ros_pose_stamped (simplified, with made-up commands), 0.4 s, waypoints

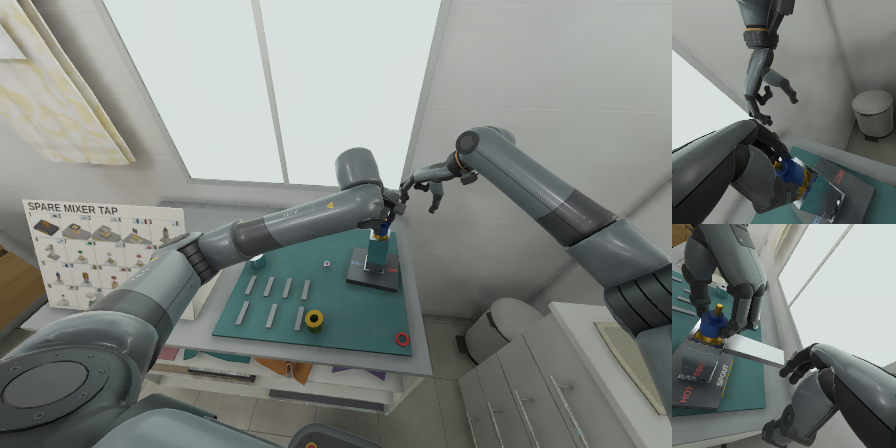R 693 -78 204, 0 0 -100, 41 91 0, 64, tips 17 6 123, 27 87 125, 6 88 124, -13 41 67. L 571 16 205, 1 -2 -100, -92 39 -2, 25, tips 17 -25 123, 25 -68 124, 6 -65 124, -14 -43 57. Base. Head 15 43. Camera 130 21 598, 71 19 -68, 26 -97 0
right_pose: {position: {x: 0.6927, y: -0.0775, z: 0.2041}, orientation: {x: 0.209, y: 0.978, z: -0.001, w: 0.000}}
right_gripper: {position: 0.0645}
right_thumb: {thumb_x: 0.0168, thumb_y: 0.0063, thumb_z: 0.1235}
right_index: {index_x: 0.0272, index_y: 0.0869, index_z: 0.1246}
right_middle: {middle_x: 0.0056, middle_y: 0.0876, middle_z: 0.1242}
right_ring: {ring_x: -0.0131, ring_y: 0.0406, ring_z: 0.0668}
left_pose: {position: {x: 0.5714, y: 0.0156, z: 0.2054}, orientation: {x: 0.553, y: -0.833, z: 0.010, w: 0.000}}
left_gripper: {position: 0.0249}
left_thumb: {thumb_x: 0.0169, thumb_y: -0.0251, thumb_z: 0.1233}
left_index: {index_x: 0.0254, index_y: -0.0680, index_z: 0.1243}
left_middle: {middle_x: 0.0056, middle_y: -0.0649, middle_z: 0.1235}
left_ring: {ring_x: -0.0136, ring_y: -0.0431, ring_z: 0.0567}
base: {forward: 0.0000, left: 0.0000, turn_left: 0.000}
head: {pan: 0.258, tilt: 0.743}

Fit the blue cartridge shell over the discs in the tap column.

right_pose: {position: {x: 0.6930, y: -0.0775, z: 0.2039}, orientation: {x: 0.209, y: 0.978, z: -0.001, w: 0.000}}
right_gripper: {position: 0.0620}
right_thumb: {thumb_x: 0.0168, thumb_y: 0.0078, thumb_z: 0.1235}
right_index: {index_x: 0.0272, index_y: 0.0859, index_z: 0.1246}
right_middle: {middle_x: 0.0056, middle_y: 0.0862, middle_z: 0.1242}
right_ring: {ring_x: -0.0131, ring_y: 0.0396, ring_z: 0.0668}
left_pose: {position: {x: 0.5712, y: 0.0166, z: 0.2052}, orientation: {x: 0.553, y: -0.833, z: 0.010, w: 0.000}}
left_gripper: {position: 0.0321}
left_thumb: {thumb_x: 0.0168, thumb_y: -0.0211, thumb_z: 0.1235}
left_index: {index_x: 0.0256, index_y: -0.0727, index_z: 0.1245}
left_middle: {middle_x: 0.0056, middle_y: -0.0683, middle_z: 0.1238}
left_ring: {ring_x: -0.0135, ring_y: -0.0432, ring_z: 0.0567}
